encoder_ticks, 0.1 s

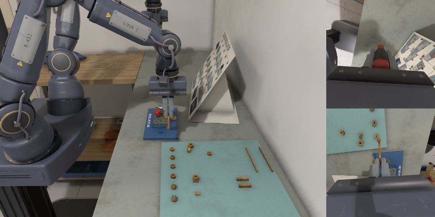R joints -45 43 -35 89 3 60 105, 485 -73 962, 0 -2 -100, -100 2 0, 4. L joints 13 11 1 82 -20 83 96, 429 385 1102, 1 0 -100, 96 28 1, 29. Torso joints 505. Base. Camera 498 -761 1350, -4 88 -47, 100 2 -4
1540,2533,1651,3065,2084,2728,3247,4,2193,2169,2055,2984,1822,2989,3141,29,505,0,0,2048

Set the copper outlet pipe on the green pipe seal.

1480,2565,1667,3070,2103,2717,3315,0,2193,2169,2055,2984,1822,2990,3141,1,505,0,0,2048
